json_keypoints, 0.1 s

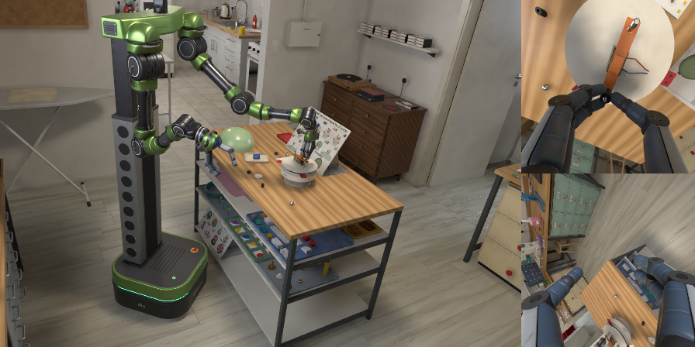R 505 -362 327, 62 -12 -78, -78 -1 -62, 72, tips 0 -45 145, 12 44 147, -12 44 147. L 741 239 173, -2 -7 -100, 37 92 -7, 5, tips 0 11 144, 12 -12 146, -12 -11 146. Base. Camera 1010 -1755 1093, -22 86 -47, 95 29 9
{"right": {"points": [430.6, -347.5, 420.0, 540.9, -361.5, 355.5, 468.8, -362.0, 298.1], "thumb": [0.0, -45.0, 145.1], "index": [11.5, 44.1, 146.6], "middle": [-11.5, 44.4, 146.8]}, "left": {"points": [744.3, 247.8, 292.3, 746.2, 251.1, 171.7, 736.7, 227.7, 173.6], "thumb": [0.0, 11.4, 144.1], "index": [11.5, -11.6, 146.2], "middle": [-11.5, -10.6, 146.0]}, "base": [0.0, 0.0, 0.000]}

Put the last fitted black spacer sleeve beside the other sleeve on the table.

{"right": {"points": [430.5, -347.3, 420.0, 541.1, -361.4, 355.7, 468.5, -361.9, 298.0], "thumb": [0.0, -45.0, 145.2], "index": [11.5, 44.2, 146.5], "middle": [-11.5, 44.8, 146.8]}, "left": {"points": [743.8, 247.3, 310.4, 744.6, 248.3, 190.0, 737.1, 229.8, 191.5], "thumb": [0.0, 5.5, 141.9], "index": [11.5, -5.2, 144.0], "middle": [-11.5, -5.1, 144.0]}, "base": [-0.1, -0.1, 0.000]}
